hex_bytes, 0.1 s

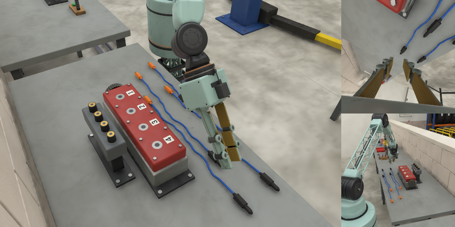R 165 637 480, 35 75 -56, 63 26 74, 39. Camera 798, 0 70 72, 100 0 0

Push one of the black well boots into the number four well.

80D8238C87FA7E88EDC74
